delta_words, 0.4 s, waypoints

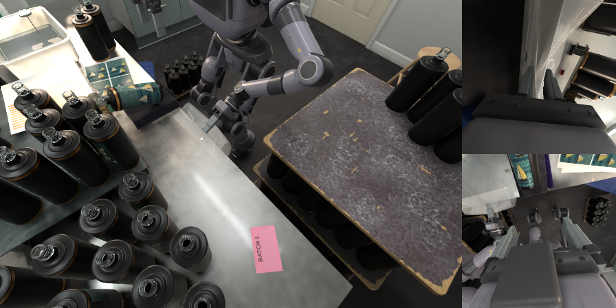R -248 406 745, 0 100 0, -64 0 76, 94. L -75 708 546, -67 49 -56, -37 -87 -33, 23. Camera 705, 2 85 52, 100 -2 0

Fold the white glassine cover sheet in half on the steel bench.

R right 0 L right 17 up 10 away 14 tipnear 1 ccw 1 tipleft 1 close 16
